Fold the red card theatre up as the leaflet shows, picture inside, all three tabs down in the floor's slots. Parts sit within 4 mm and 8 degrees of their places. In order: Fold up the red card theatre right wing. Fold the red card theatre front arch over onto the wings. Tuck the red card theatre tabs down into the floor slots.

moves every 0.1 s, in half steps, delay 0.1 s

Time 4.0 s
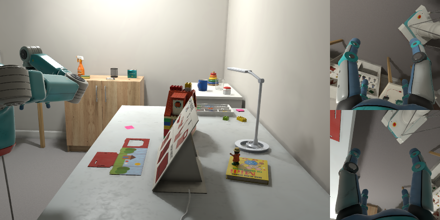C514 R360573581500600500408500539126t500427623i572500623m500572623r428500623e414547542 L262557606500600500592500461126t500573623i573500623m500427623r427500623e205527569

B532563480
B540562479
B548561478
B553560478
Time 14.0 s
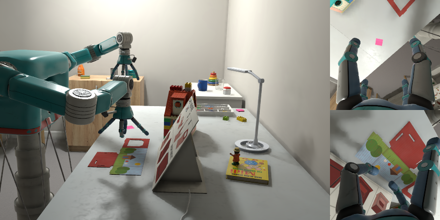C514 R459600554500600500503500600031t500475611i596500608m500519611r404500608e434553486 L443557680500600500497500400126t500573623i573500623m500427623r427500623e388527721

R503528470
R501528470t500503499i499500501m500496498r501500501
R501528472t500502500i499500500m500500499r501500500
R501526472t500501499m500497498e486524482
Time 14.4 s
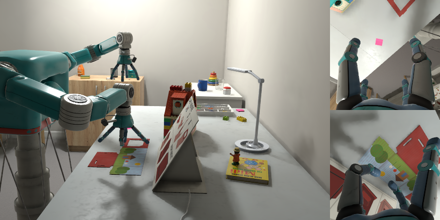C514 R460607547500600500503500600025t500479611i596500609m500517610r404500609e432557481 L443557680500600500497500400126t500573623i573500623m500427623r427500623e388527721

R501526472t500501500i501500499m500502501r499500499e484526480
R501526472t500501500i502500498r498500498
R502524474i502500498r498500498
R502524476i503500497r497500497
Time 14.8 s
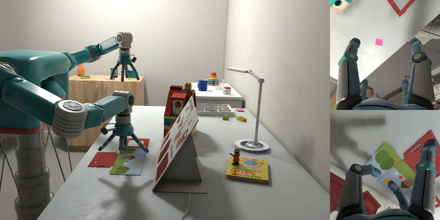C514 R460613541500600500503500600025t500481611i594500611m500519611r406500611e428561476 L443557680500600500497500400126t500573623i573500623m500427623r427500623e388527721

R502522476i502500498r498500498
R502520476i502500498r498500498
R502518478
R502516480
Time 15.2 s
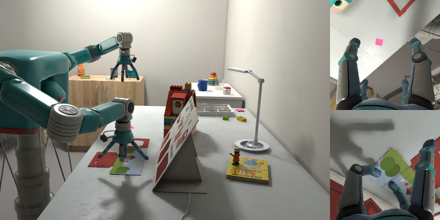C514 R461618536500600500503500600025t500481611i592500612m500519611r408500612e426563473 L443557680500600500497500400126t500573623i573500623m500427623r427500623e388527721

R500514484i502500498r498500498
R500512486i504500496r496500496
R500506492
hold
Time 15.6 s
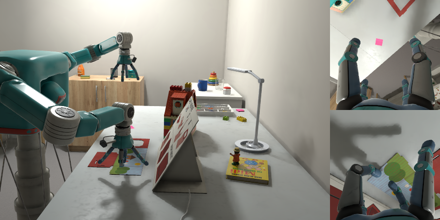C514 R461622533500600500503500600025t500481611i592500612m500519611r408500612e425564471 L443557680500600500497500400126t500573623i573500623m500427623r427500623e388527721

R498498500
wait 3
R498496500
R498494500
hold
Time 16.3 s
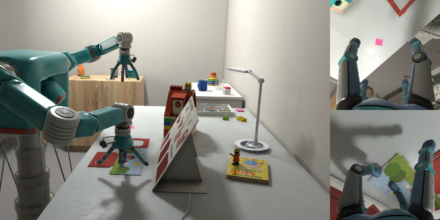C514 R461622533500600500503500600025t500481611i592500612m500519611r408500612e424564471 L443557680500600500497500400126t500573623i573500623m500427623r427500623e388527721

hold
hold
R500498500t500495500m500506500 L502504482498498500500t500492500i491500500m500509500r509500500e508500498
L505514462498496500500t500488500i488500500m500512500r512500500e520498494
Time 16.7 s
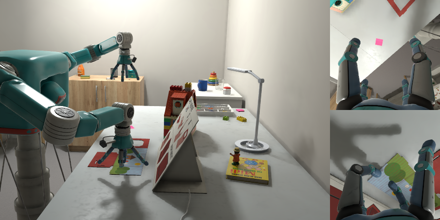C514 R461621533500600500503500600025t500481611i592500612m500519611r408500612e424564471 L444557680500600500497500400126t500573623i573500623m500427623r427500623e389527721

R500500500502500500500t500495500m500505500 L509520452498494502500t500489500i489500500m500511500r511500500e532502489
R500500500 L511522448496494502500t500491499i490500499m500510499r510500499e538510487
R500500500502500500500 L511524444496494500500t500493500i489500500m500511500r511500500e540514485
R500500500502500500500 L511526442496492500500i489500500m500511500r511500500e540510483
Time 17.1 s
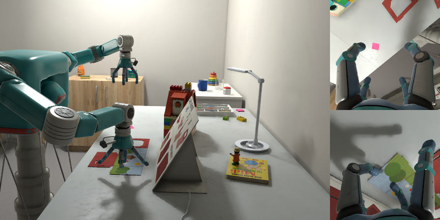C514 R461622533500600501503499600036t500475611i592500612m500525611r408500612e424564471 L446562669499600497502498400104t500559623i558500623m500442623r442500623e397528718

R500500498502500500500 L513526442496492502500t500495500i488500500m500512500r512500500e544516481
R498498500502500500500 L515524440494492502500t500494500i488500500m500512500r512500500e548522477
R498500500502500500500 L513526438494492502500t500493500i488500500m500512500r512500500e548530475
R498500500504500500500 L511528436494492502500t500492500i488500500m500512500r512500500
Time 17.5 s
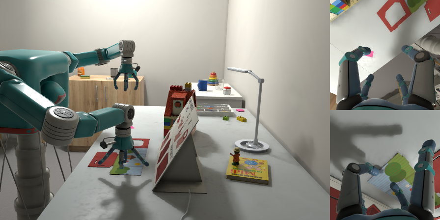C514 R461622533500600503503497600036t500475611i592500612m500525611r408500612e424565470 L449568656497600494508494400084t500552623i545500623m500455623r455500623e407533713

L513528434496490500500t500491500i488500500m500512500r512500500
R498498502502500498500 L513528434496490500500t500491500i488500500m500512500r512500500
R500502502502500498500 L513532434494490502500t500489500i488500500m500512500r512500500
R500502500504500500500 L515534432494490502500t500488500i488500500m500512500r512500500
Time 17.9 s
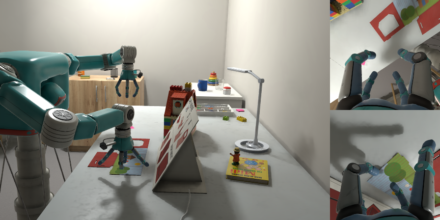C514 R461623534501600505503495600036t500475611i592500612m500525611r408500612e423565469 L451575641496599491515491401060t500542623i532500623m500468623r468500623e418540705

R500500498 L515534430494490502500t500488500i487500500m500513500r513500500
R500500498502500500500 L511532430494488502500t500488500i494500500m500506500r506500500
R498500500502500500500 L511532432492488502500t500487500i494500500m500506500r506500500
R498500500504500500500 L511530436494490500500t500487500i496500500m500504500r504500500
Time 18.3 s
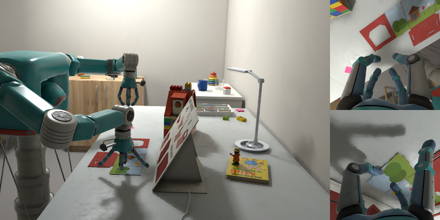C514 R462623533500600507503493600036t500475611i592500612m500525611r408500612e423566469 L455583626495599486524487404035t500528623i520500624m500480624r480500624e426547695

R498500500504500500500 L511532438494490500500t500493497i487500495m500513495r513500495
R500500500504500500500 L511534440494488502500t500497500i498500500m500502500r502500500
R500500502 L509534442492488502500t500498500
R498502502502500500500 L507534444492488502500i504500502m500496502r496500502
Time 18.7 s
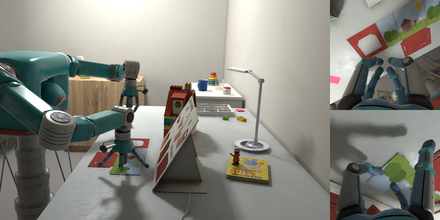C514 R462624534500600510503490599036t500475611i592500612m500525611r408500612e422567468 L457591612495598481532484407018t500518622i513500622m500487622r487500622e431553686

R498502502504500500500 L507534446494488502500
L509532448494488502500i501500500m500499500r499500500
R500500500502500500500 L509528450494490502500
R498500500504500500500 L507528452494490502500
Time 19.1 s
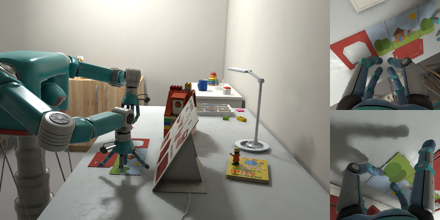C514 R462625534500599511503489599036t500475611i592500612m500525611r408500612e421567468 L459599600494597476540480411020t500517623i516500623m500484623r484500623e434559677

R498500500 L507528456494488500500
R500502500502500500500 L505528458494488500500
R500502500504500500500 L505528462494488502500
R498502500 L507528462494490502500
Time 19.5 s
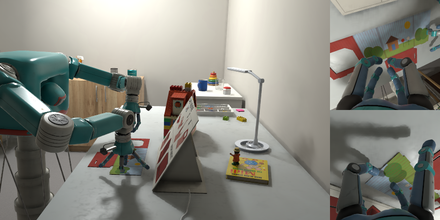C514 R462626534500599514503486599036t500475611i592500612m500525611r408500612e421568467 L461605590495596471548477415020t500517623i517500623m500483623r483500623e435564670

R498500500502500498500 L505526464494490502500
R500500502502500498500 L503526468494490502500
R500500502504500500500 L503524472494490502500
R500500502 L504522474494490500500
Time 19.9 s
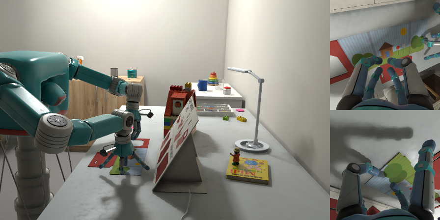C514 R462626534501599516503484599036t500475611i592500612m500525611r408500612e420569467 L462612582496594467555475420020t500517623i517500623m500483623r483500623e435568665

R500500500502500500500 L504520476494490500500
R498500500502500500500 L502518480494490502500
R498500500502500500500 L502516482496490502500
R498498500502500500500 L500518482496492502500
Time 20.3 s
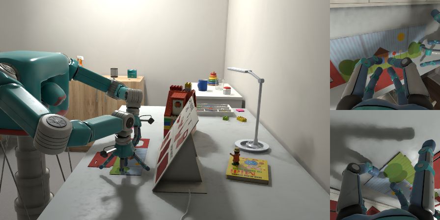C514 R462627534501598518503482598036t500475611i592500612m500525611r408500612e419569466 L463617577497593463561472426020t500517623i517500623m500483623r483500623e434571662

R500498500502500500500 L500518484496492502500
R500500500502500500500 L500516488496492500500
R498500500502500500500 L500512488496494500500
R498498500502500500500 L500510490496494500500
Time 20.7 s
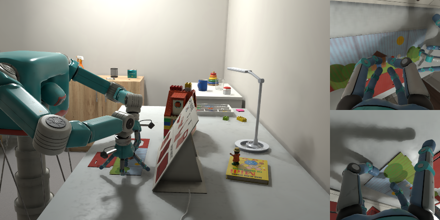C514 R462628534500598519503481598036t500475611i592500612m500525611r408500612e419570466 L464621574498592460566471430020t500517623i517500623m500483623r483500623e433574660

R500498500 L500510492496494500500
R500498502502500498500 L500510494498494502500
R498498502 L498506496
hold
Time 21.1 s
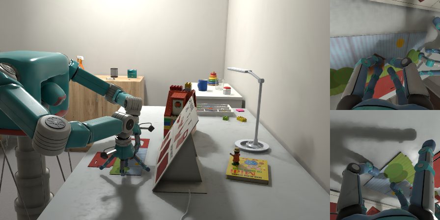C514 R463628535501598521503479598036t500475611i592500612m500525611r408500612e419570466 L464624572499591458569471434020t500517623i517500623m500483623r483500623e432576659

hold
hold
hold
hold
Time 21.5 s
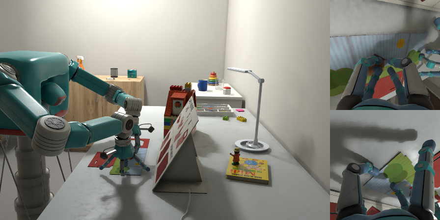C514 R462628535501598521503479598036t500475611i592500612m500525611r408500612e419570466 L464624572499591458569471434020t500517623i517500623m500483623r483500623e432576659

L498494500
hold
hold
hold
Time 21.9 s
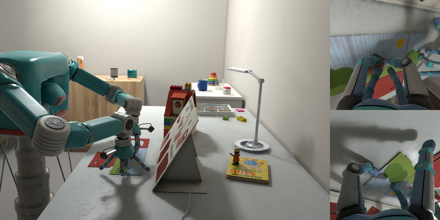C514 R462628535501598521503479598036t500475611i592500612m500525611r408500612e419570466 L464623572499591458569470434020t500517623i517500623m500483623r483500623e432576659

hold
L498500500
L498502500
L498502500
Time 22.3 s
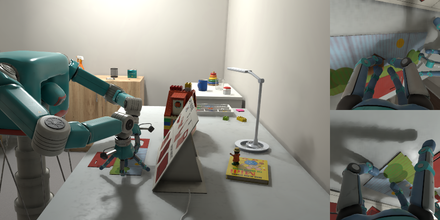C514 R462628535501598521503479598036t500475611i592500612m500525611r408500612e419570466 L464624572499591458569471434020t500517623i517500623m500483623r483500623e432576659

L500502500
L498502500
L498502500
L498502500
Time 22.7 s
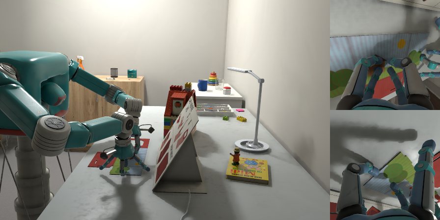C514 R462628535501598521503479598036t500475611i592500612m500525611r408500612e419570466 L464625572499591458569471434020t500517623i517500623m500483623r483500623e431576659

L498502500
L498502500
hold
L498500500
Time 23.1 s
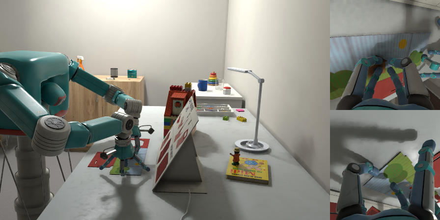C514 R462628535501598521503479598036t500475611i592500612m500525611r408500612e419570466 L464626572499591458569471434020t500517623i517500623m500483623r483500623e431577659

L498502500
L498502500
L498502500
L498504500
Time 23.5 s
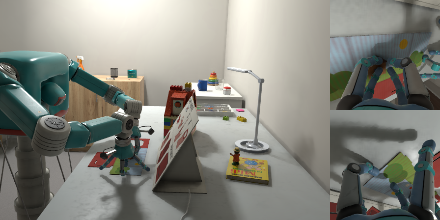C514 R462628535501598521503479598036t500475611i592500612m500525611r408500612e419570466 L464627572499591458569470434019t500517623i516500623m500484623r483500623e431577659

L498504500
L498498500
hold
Li502500501m500498501
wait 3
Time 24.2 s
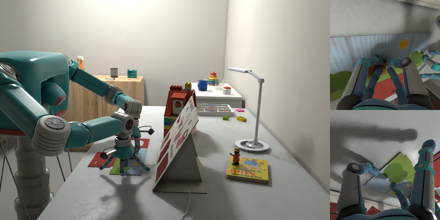C514 R462628535501598521503479598036t500475611i592500612m500525611r408500612e419570466 L464627572499591458569470434019t500517623i516500623m500484623r483500623e431577659

Lm500498501
hold
R500500500
Li503500501m500497501
R498500500
R498500500
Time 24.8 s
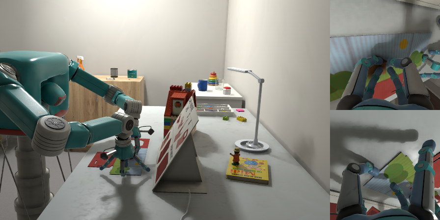C514 R463628534501598521503479598036t500475611i592500612m500525611r408500612e419570466 L464627572499591458569470434019t500517623i516500623m500484623r483500623e431577659

R498500500
hold
hold
R498500500
Li503500502
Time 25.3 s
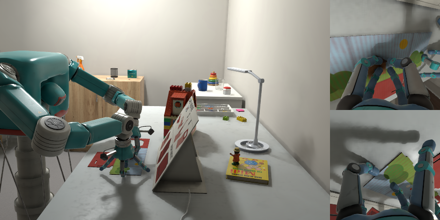C514 R463629534501598521503479598036t500475611i592500612m500525611r408500612e418570466 L463627572499591458569470434019t500517623i516500623m500484623r483500623e431577659

R498500500 Lm500497502
R498500500
R498502500
Li504500501
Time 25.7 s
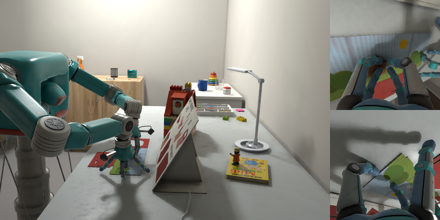C514 R462629534501598521503479598036t500475611i592500612m500525611r408500612e418571466 L463626572499591458569470434020t500517623i516500623m500484623r483500623e431577659

hold
R500500500 Lm500496501
hold
R498500500
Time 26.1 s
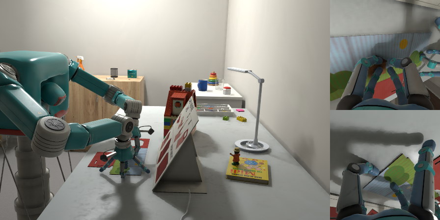C514 R463630534501598521503479598036t500475611i592500612m500525611r408500612e418571466 L464626572499591458569471434020t500517623i517500623m500483623r483500623e431577659

R498500500
R500500500
R500500502
R500500502
